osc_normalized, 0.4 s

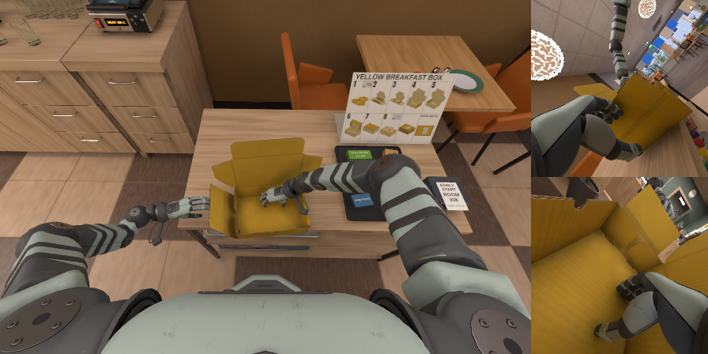R 454 -33 754, 1 1 -100, 5 100 1, 60, tips 13 2 104, 18 75 105, 4 74 104, -11 77 102. L 393 214 838, 19 -68 -70, -19 68 -71, 54, tips 13 -7 105, 18 -72 105, 4 -75 105, -11 -76 102. Base. Head 0 60. Camera 117 2 1554, 50 0 -87, 0 -100 0

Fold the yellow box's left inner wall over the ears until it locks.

[0.000, 0.000, 0.000, 0.000, 0.000, 0.000, -0.40, 0.000, -0.041, 0.005, 0.001, 0.018, 0.004, 0.001, 0.018, 0.005, 0.000, 0.000, 0.000, 0.055, -0.368, 0.105, -0.089, -0.016, -0.232, -0.48, 0.000, 0.000, 0.000, 0.000, 0.000, 0.000, 0.000, 0.000, 0.000, 0.000, 0.000, 0.000, 0.000, 0.000, 0.000, 0.000, 0.000]
